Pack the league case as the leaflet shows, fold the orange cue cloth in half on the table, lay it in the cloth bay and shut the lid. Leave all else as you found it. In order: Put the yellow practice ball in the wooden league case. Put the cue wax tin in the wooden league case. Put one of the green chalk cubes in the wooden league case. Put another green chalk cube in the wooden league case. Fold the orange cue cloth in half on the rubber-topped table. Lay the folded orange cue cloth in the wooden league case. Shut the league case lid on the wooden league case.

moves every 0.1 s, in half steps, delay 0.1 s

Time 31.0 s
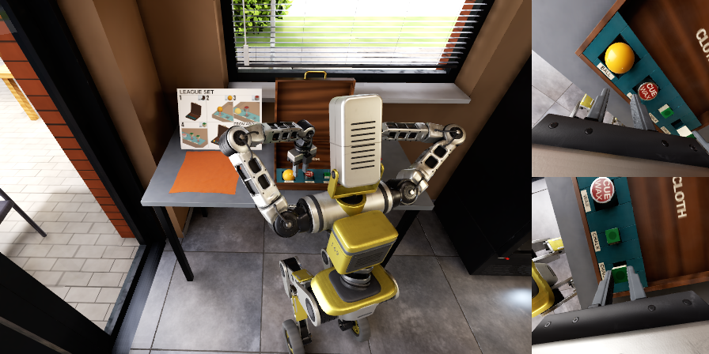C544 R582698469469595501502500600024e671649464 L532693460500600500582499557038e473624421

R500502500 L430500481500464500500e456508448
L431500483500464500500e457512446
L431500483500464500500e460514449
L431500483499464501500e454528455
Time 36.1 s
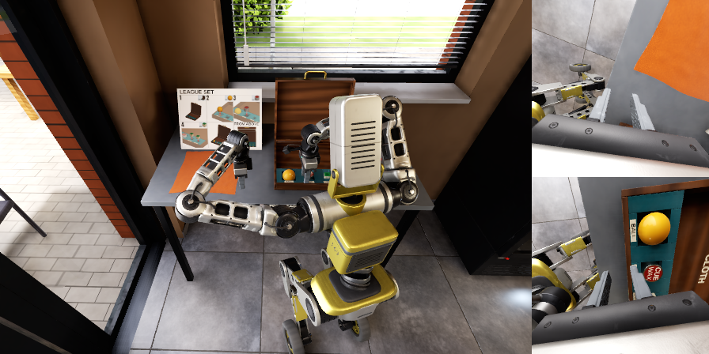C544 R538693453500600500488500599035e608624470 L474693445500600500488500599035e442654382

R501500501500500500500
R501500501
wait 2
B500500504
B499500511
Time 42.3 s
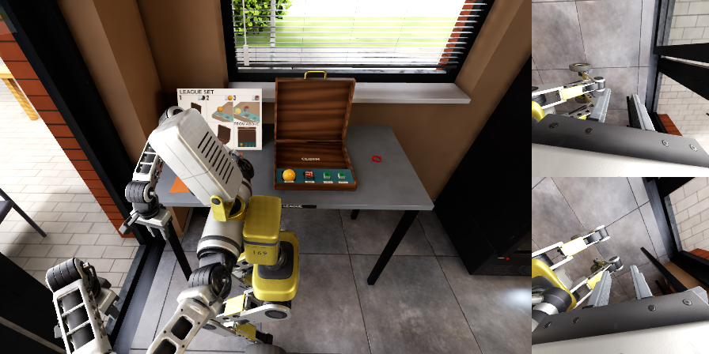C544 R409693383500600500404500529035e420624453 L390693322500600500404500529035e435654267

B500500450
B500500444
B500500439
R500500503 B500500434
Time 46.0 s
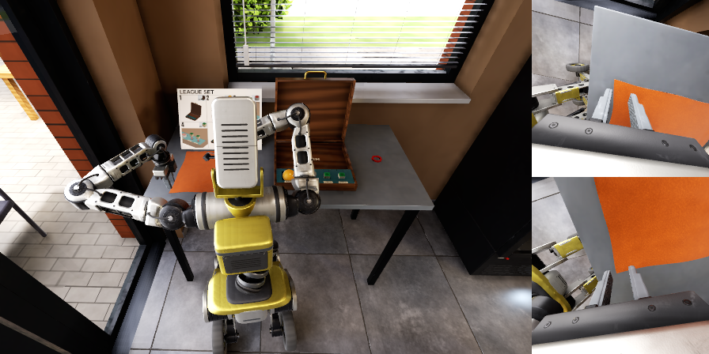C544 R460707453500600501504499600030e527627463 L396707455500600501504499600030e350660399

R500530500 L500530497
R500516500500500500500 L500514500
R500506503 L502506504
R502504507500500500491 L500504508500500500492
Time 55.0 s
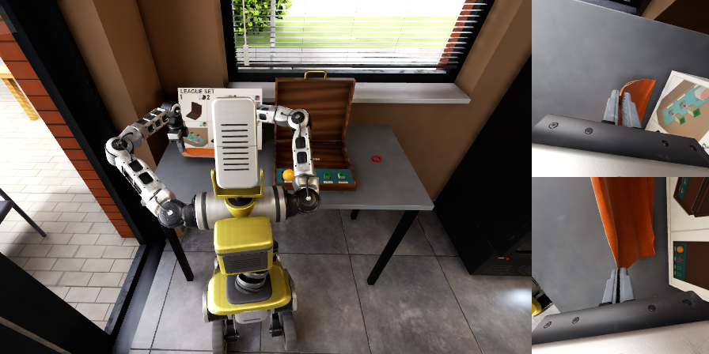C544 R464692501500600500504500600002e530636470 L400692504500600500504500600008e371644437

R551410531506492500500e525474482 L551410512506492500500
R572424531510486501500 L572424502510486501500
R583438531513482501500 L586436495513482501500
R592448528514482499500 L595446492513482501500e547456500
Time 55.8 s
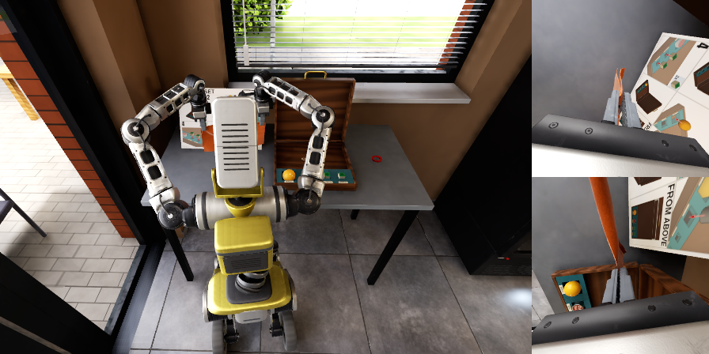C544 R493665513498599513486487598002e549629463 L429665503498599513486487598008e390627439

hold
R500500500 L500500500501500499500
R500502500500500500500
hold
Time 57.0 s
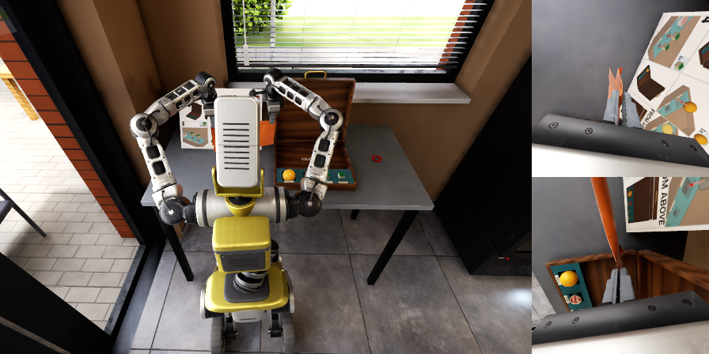C544 R505663513499599515489485598002e556629458 L440663507499599515489485598008e395626445

R503500500 B506500433
L501500501 B506499432
B506499435
B505500443
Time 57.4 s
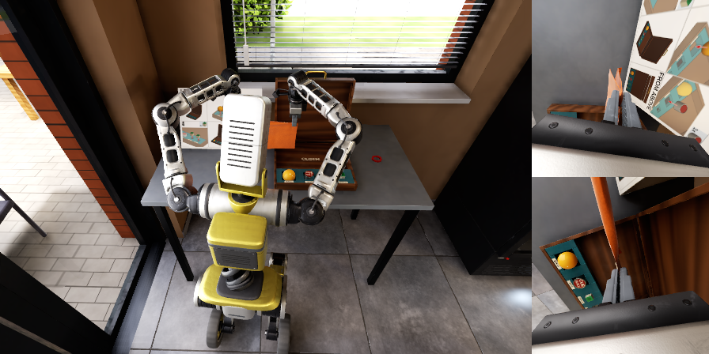C544 R532663507502599515511485598002e569630444 L468663515502599515511485598008e408626463

B504500455
R497498500 B503500470
B501500486
R496500502 L496500502
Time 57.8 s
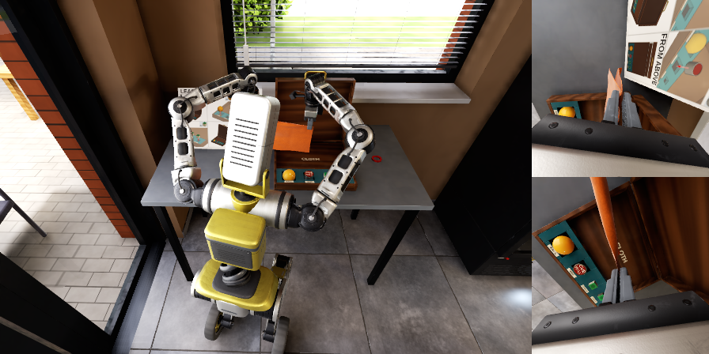C544 R546663502504599515523485596002e576629433 L484663517503599514523485596008e420626474

hold
hold
hold
hold
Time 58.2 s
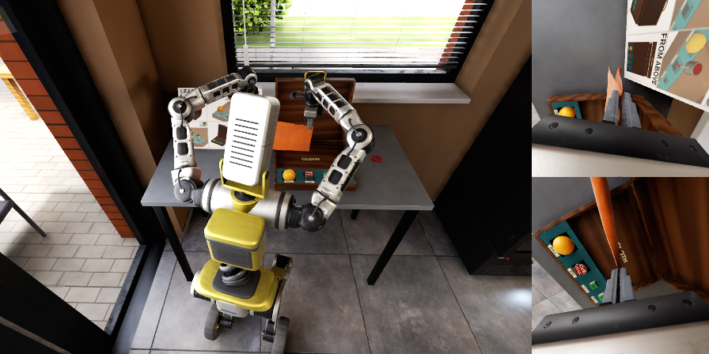C544 R546663502504599515523485596002e576629432 L483663517504599515523485596008e420626475

hold
R500500500
hold
hold
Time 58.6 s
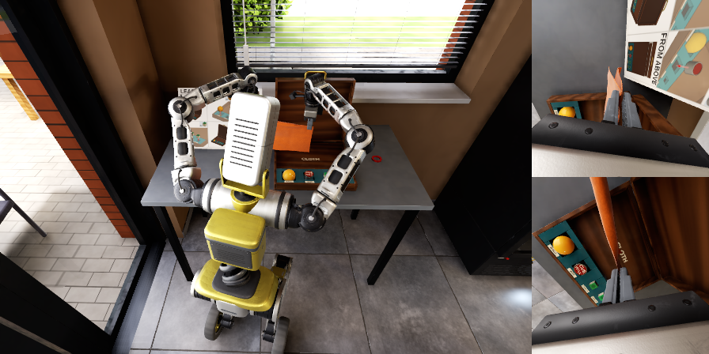C544 R546663502504599515523485596002e576629432 L483663517504599515523485596008e420626475

hold
hold
hold
hold
hold
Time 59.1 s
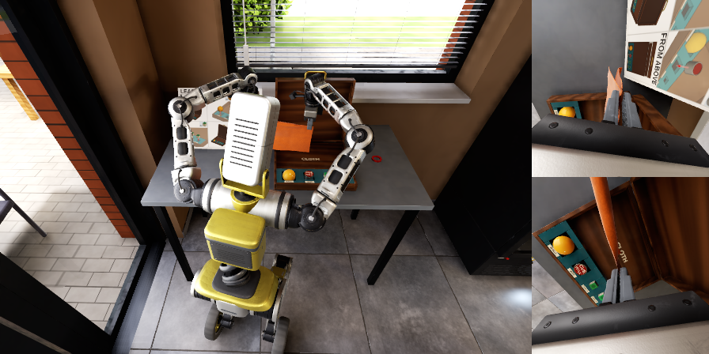C544 R546663502504599515523485596002e576629432 L483663517504599515523485596008e420626475

hold
R527504515503496500500 L526504505503496500500
R556508530506492500500 L553508511506492500500
R579514541508490500500 L576512516508488500500
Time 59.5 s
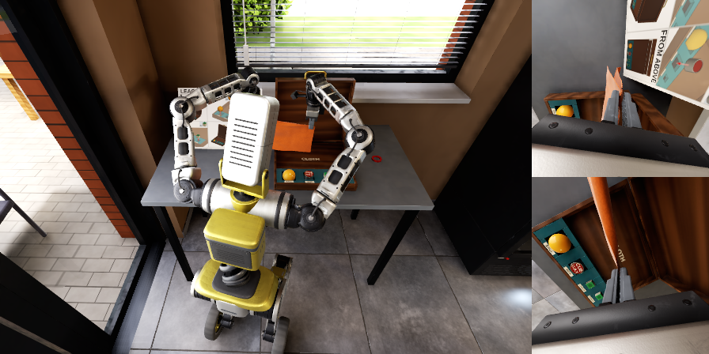C544 R549664504504599516521484596002e577630432 L486664518504599516521484596008e422626475

R587514545510488498500 L581514518510486498500
R590514548510486498500 L586514517510486498500
R591514549510486498500 L586514517510488498500
R590514548510488498500 L584514518510488498500
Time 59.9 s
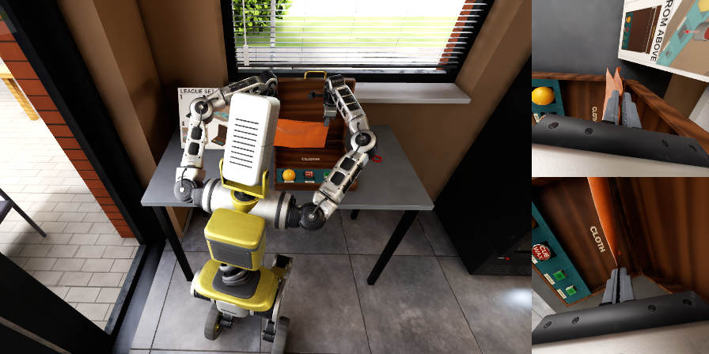C544 R568667514502597523511477597002e581636434 L504667522502597523511477597008e439628476

R585516546510488498500 L580518517510486498500
R567526537508490497500 L563528515510490498500
R542538525507494498500 L541538511507494498500
R517546513 L519546506
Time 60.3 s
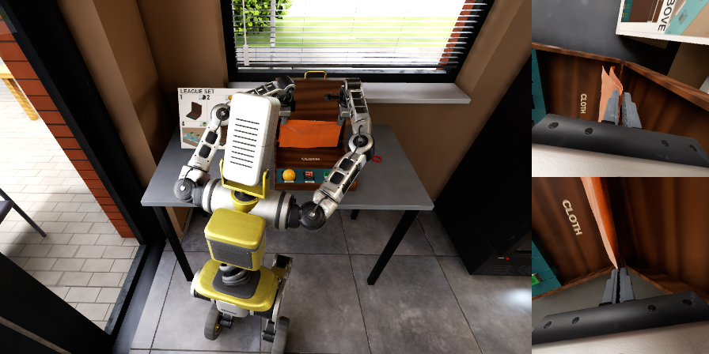C544 R585672523501596529504471596002e581642439 L520672525501596529503471596008e457633474

R507552501500498500500 L507552498
R501556482494500500500 L501554482494500500500e483502509
R499556463490500499500 L497558465489500500500
R498558449486500501500e531508469 L498558449486500501500
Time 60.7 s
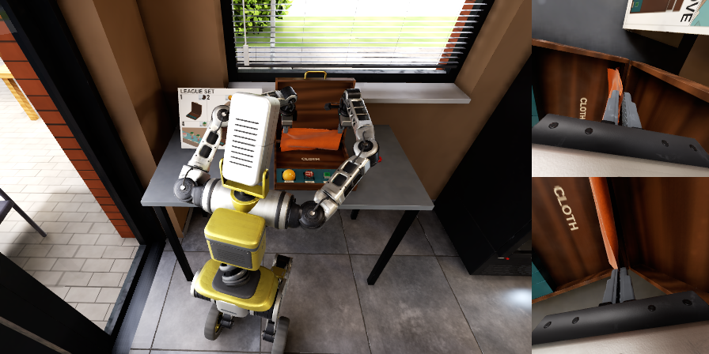C544 R586682522501596528503472596002e586646437 L521682524501596528502472596008e457636476

R498560441482500502500 L498558438483500501500
R498558435482500502500 L498558435482500499500
R498558435482500502500 L496558436480500501500
R498558435480500501500 L498560435480500501500
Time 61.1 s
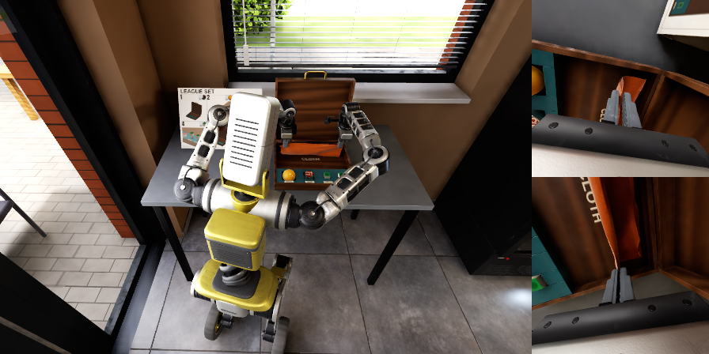C544 R586696508500599515503485599002e593649430 L521696510501599515502485599008e453637479

R498558438480500501500 L498558438483500501500
R498550446483500501500 L498548446484500499500
R500538456487498502513 L500538456486500501507
R499522469 L499522469
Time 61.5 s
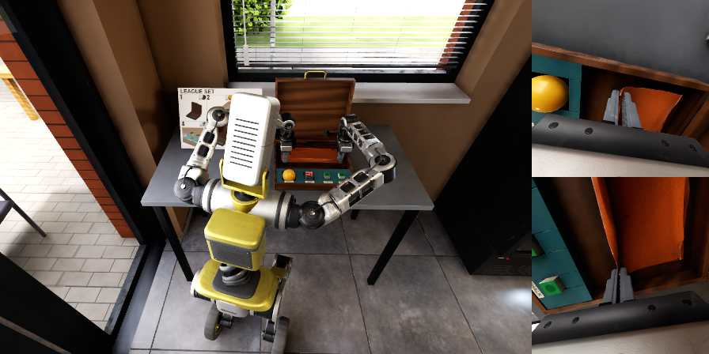C544 R585708496500600502503498600008e598653424 L521708497500600502502498600008e451640482

R498506476497500500508 L499506477497500500513e500490494
R498496476 L499496477e498486493
R499496475 L499496475
R501498484 L499498483
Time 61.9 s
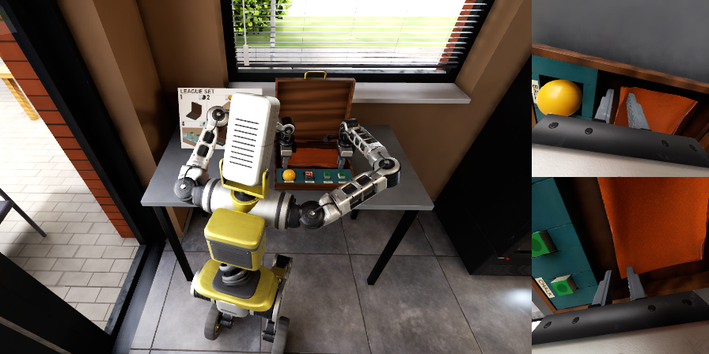C544 R585709491500600500502500600023e601654420 L521709492500600500502500600024e451640481

hold
hold
R500500500
R500494500 L500496500
R499466501 L499470501
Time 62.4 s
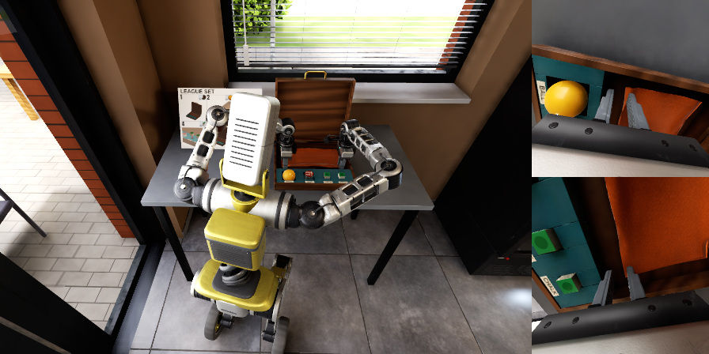C544 R585709489500600500503500600023e602654418 L520709490500600500502500600024e450639481

R496436504501500499500e487470502 L494440500
R488416516510500498500 L480424495
R483408530520500499500 L460424490
R475408542527500500500 L436442487
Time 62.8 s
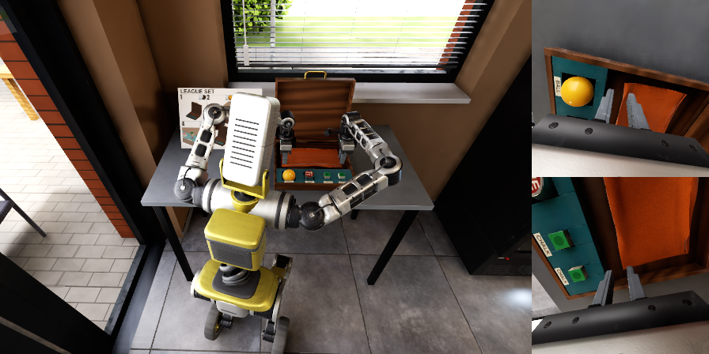C544 R584697490500600503503497600023e599649418 L519698490500600500502500600024e447635479

R468412552533500500503 L417464483
R465414555535500497500 L407478482e410474491
R465412555535500497500 L406484481
R468410555535500500500 L404488480
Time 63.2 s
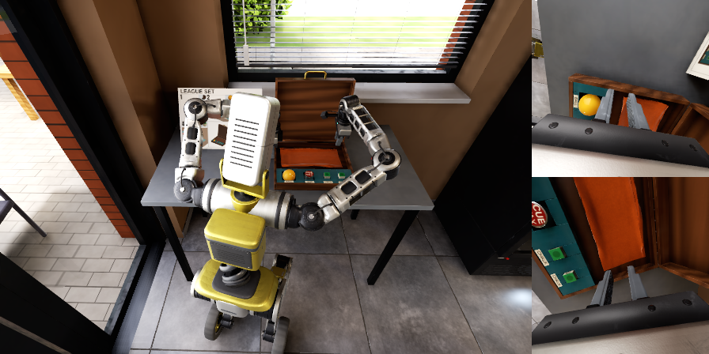C544 R578678501501597526502474597026e596643419 L502689486501600500502500600024e430628477

R467412556535500500500e476470508 L404488480
R465412555535500497500 L406488481
R465410552535500497500 L412488481
R467410554535500500500 L429490486
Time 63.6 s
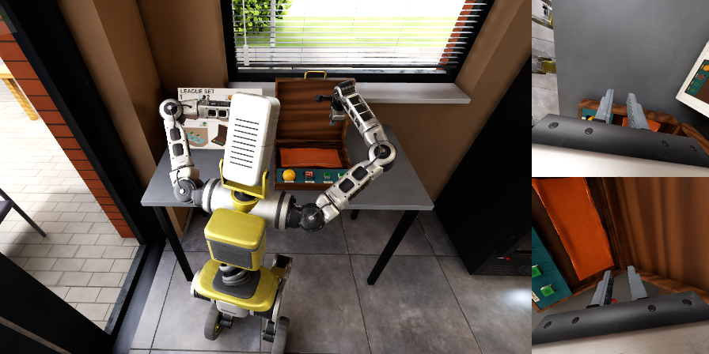C544 R570658513501586550502450586026e591637421 L481686482501600500502500600024e409628473

R468408555535500500503 L452494491e455504480
R467408554537500499500 L474498495
R467408554537500499500
R468410552535500497500
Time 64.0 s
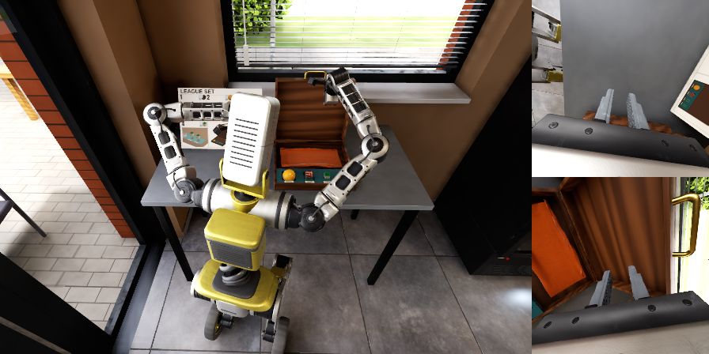C544 R562638524502570571502429570029e585632425 L470684479501600500502500600024e398630469

R469416554534500499500
R474436558531500499500
R481462562523500499500
R490490564514500499500
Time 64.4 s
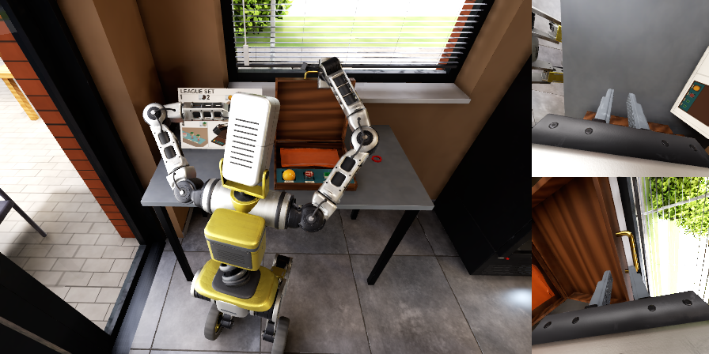C544 R556622534502553585501415553029e577629430 L470684479500600500502500600024e398629469

R495510561
R501522555
R502522545
R502514527
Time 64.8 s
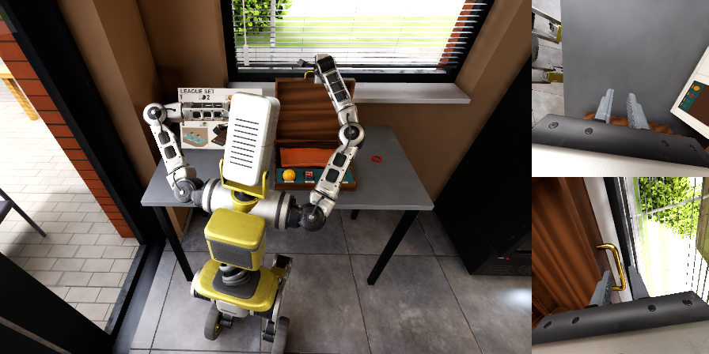C544 R554621549502545589501411545029e569631439 L470685479500600500502500600024e398629469

hold
hold
R500500500500500500470
hold
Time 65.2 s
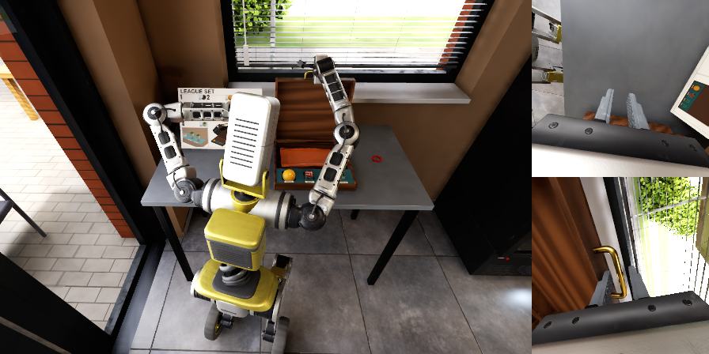C544 R554623553502545589501411545029e567633442 L470685479500600500502500600024e398629469

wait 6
R497498500
hold
hold
R497494465493500499500
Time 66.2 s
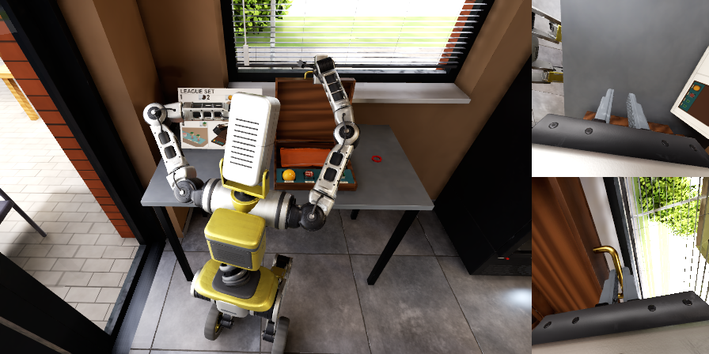C544 R554623553502545589502411545009e567633442 L470685479500600500502500600024e398630469

R494490427484500499500e531470452
R495492400482500499500
R494498391479498499500
R493506387476498499500
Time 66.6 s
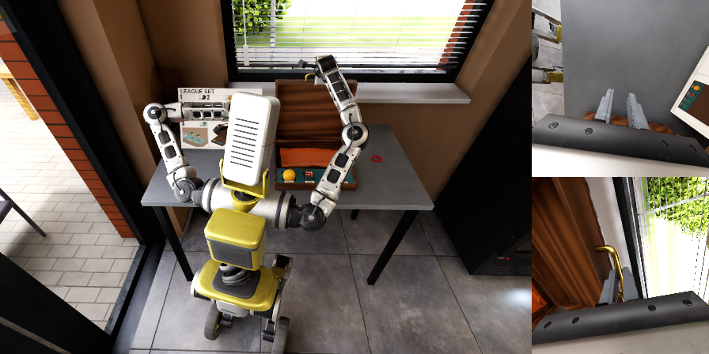C544 R554621540502553585502415552010e573628433 L470684479500600500502500600024e398629469

R493516387476498499500
R492524389476498499500
R493532390475500501500
R493542393475500501500e531502446
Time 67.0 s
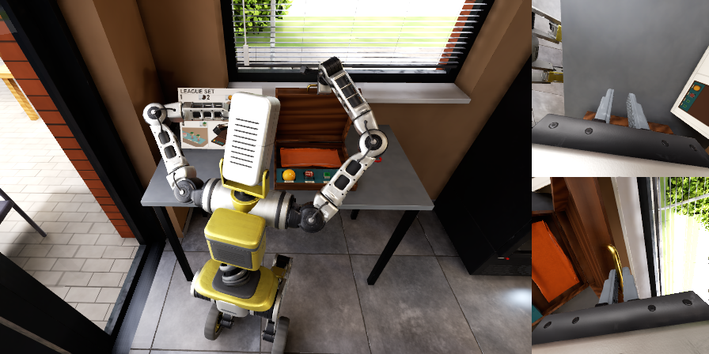C544 R554624515502565576502424565010e583626420 L470685479500600500502500600024e398629469

R493548396475498501500e531506446
R492556400473498502500
R492562403475500501500
R492568408476500502500
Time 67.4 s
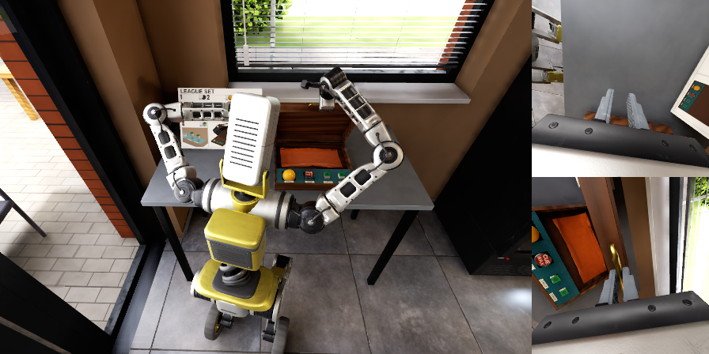C544 R553634492502577563502437577010e590628408 L470684479500600500502500600024e398629469

R492572411475500504500
R493578417475500504500e526528466
R493584422475500504500e524528468
R492590430475500504500e524532474
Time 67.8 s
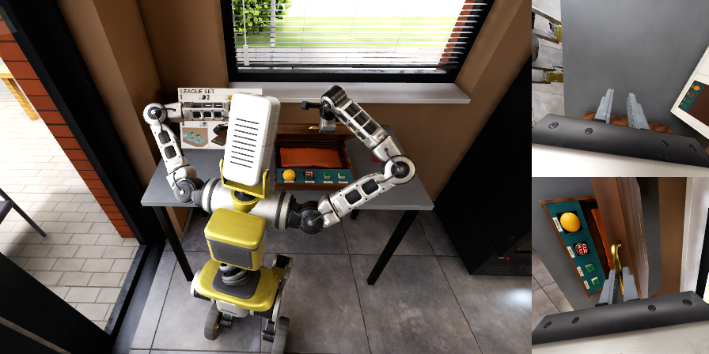C544 R553649473502587550502450587010e597634400 L470685479500600500502500600024e398630469

R493594437475500504500e523536481
R492598444475502504500e522538485
R494600451476502502500e519536488
R494602459477502504500e517534494
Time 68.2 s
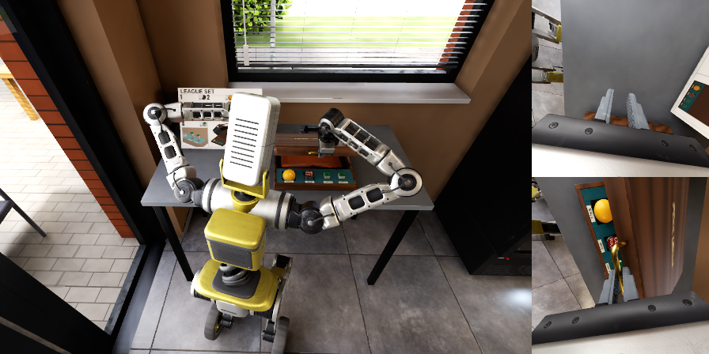C544 R552670458502594534501466594010e602642395 L470685479500600500502500600024e398630469

R493598466479502505500
R495582476482502505500
R495564485485502505500
R495548490487502505500
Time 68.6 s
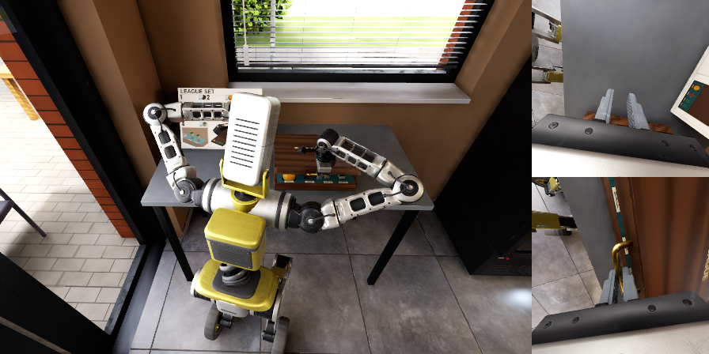C544 R552690451502598520501480598010e605649394 L470685479500600500502500600024e398629469

R495542493489502503500
R495540493492502503500
R494536495492502503510
R496522496
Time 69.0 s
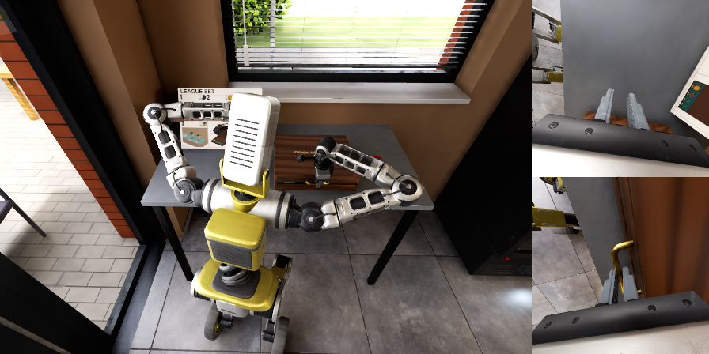C544 R552700449501599513501487599010e606652396 L470685479500600500502500600024e398629469

hold
R501502501499502501500
hold
hold
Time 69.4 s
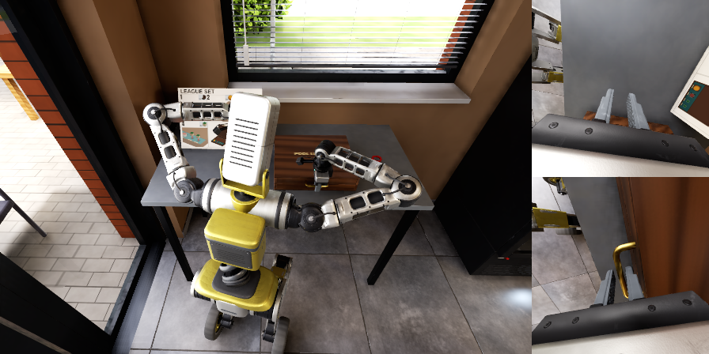C544 R552703448500599510502490599020e607653397 L470685479500600500502500600024e398629469

hold
hold
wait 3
R501472499e495486493
R501442496500500500518e493476490
